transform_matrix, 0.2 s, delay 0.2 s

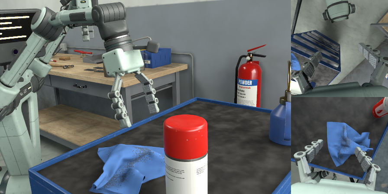R 580 -544 99, 23 -20 -95, -59 -81 3, 104. L 406 -36 244, 0 0 -100, 0 100 0, 116. Camera 576 -1196 331, 3 96 -27, 100 -4 -6
right matrix: 0.776 -0.588 0.227 0.580 -0.555 -0.808 -0.196 -0.544 0.299 0.026 -0.954 0.099; gripper: 0.104
left matrix: -1.000 -0.001 -0.001 0.406 -0.001 1.000 -0.002 -0.036 0.001 -0.002 -1.000 0.244; gripper: 0.116

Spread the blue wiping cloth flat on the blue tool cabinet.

right matrix: 0.901 -0.401 0.166 0.588 -0.393 -0.916 -0.077 -0.523 0.183 0.004 -0.983 0.080
left matrix: -1.000 -0.001 -0.001 0.406 -0.001 1.000 -0.001 -0.036 0.001 -0.001 -1.000 0.245
